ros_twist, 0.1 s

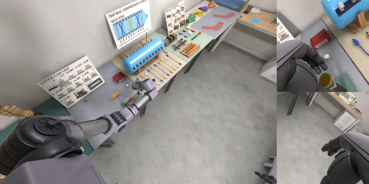R 455 -425 329, 0 0 -100, 100 0 0, 96, tips 15 -12 123, 26 105 124, 5 106 125, -16 106 122, -40 102 103. L 528 365 130, 1 0 -100, 3 -100 1, 41, tips 15 -19 125, 23 -74 126, 5 -75 125, -11 -40 66, -27 -38 59. Base. Head 45 62. Camera 205 45 916, 33 33 -88, 71 -71 0

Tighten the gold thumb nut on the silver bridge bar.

right_twist: {linear: {x: 0.000, y: 0.000, z: 0.000}, angular: {x: 0.00, y: 0.00, z: 0.00}}
right_gripper: {position: 0.096}
right_thumb: {thumb_x: 0.000, thumb_y: 0.000, thumb_z: 0.000}
right_index: {index_x: 0.000, index_y: 0.000, index_z: 0.000}
right_middle: {middle_x: 0.000, middle_y: 0.000, middle_z: 0.000}
right_ring: {ring_x: 0.000, ring_y: 0.000, ring_z: 0.000}
right_little: {little_x: 0.000, little_y: 0.000, little_z: 0.000}
left_twist: {linear: {x: 0.000, y: 0.000, z: 0.000}, angular: {x: 0.00, y: 0.00, z: 0.00}}
left_gripper: {position: 0.041}
left_thumb: {thumb_x: 0.000, thumb_y: 0.000, thumb_z: 0.000}
left_index: {index_x: 0.000, index_y: 0.000, index_z: 0.000}
left_middle: {middle_x: 0.000, middle_y: 0.000, middle_z: 0.000}
left_ring: {ring_x: 0.000, ring_y: 0.000, ring_z: 0.000}
left_little: {little_x: 0.000, little_y: 0.000, little_z: 0.000}
cmd_vel: {linear: {x: 0.000, y: 0.000}, angular: {z: 0.00}}
head: {pan: 0.00, tilt: 0.00}
